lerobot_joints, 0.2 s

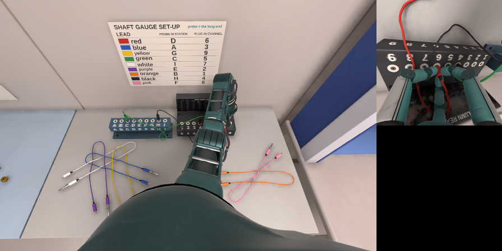R joints 26 47 53 -21 -101 -88, 567 -230 948, 19 28 -94, 50 80 34, 7, tips 0 -13 150, 10 6 149, -9 5 149. Torso joints 752. Base. Camera 98 -14 1636, 55 -11 -83, -20 -98 0
{"j1.pos": 26.4, "j2.pos": 46.7, "j3.pos": 53.1, "j4.pos": -20.7, "j5.pos": -100.8, "j6.pos": -87.8, "grip.pos": 4, "thumb_x.pos": 0.0, "thumb_y.pos": -12.9, "thumb_z.pos": 149.6, "index_x.pos": 10.0, "index_y.pos": 5.8, "index_z.pos": 149.2, "middle_x.pos": -8.8, "middle_y.pos": 5.1, "middle_z.pos": 148.9, "t1.pos": 752.4, "forward.pos": 0.0, "left.pos": 0.0, "turn_left.pos": 0.0}

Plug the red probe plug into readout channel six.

{"j1.pos": 26.4, "j2.pos": 47.5, "j3.pos": 48.2, "j4.pos": -20.4, "j5.pos": -97.4, "j6.pos": -86.4, "grip.pos": 15, "thumb_x.pos": 0.0, "thumb_y.pos": 11.8, "thumb_z.pos": 133.9, "index_x.pos": -20.0, "index_y.pos": -12.2, "index_z.pos": 123.4, "middle_x.pos": 20.9, "middle_y.pos": -11.7, "middle_z.pos": 123.1, "t1.pos": 751.9, "forward.pos": 0.1, "left.pos": 0.0, "turn_left.pos": 0.0}
